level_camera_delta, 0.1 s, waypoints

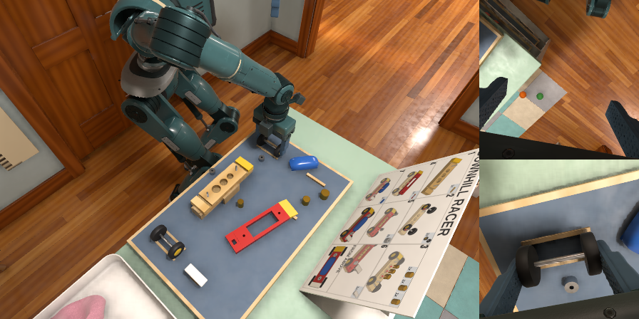R 91 706 573, 0 100 0, 75 0 -67, 76. L 104 426 851, 0 100 0, 20 0 98, 110. Base. Camera 758, 0 81 59, 100 0 0

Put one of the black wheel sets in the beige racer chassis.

R500458499500500500495 B500500500
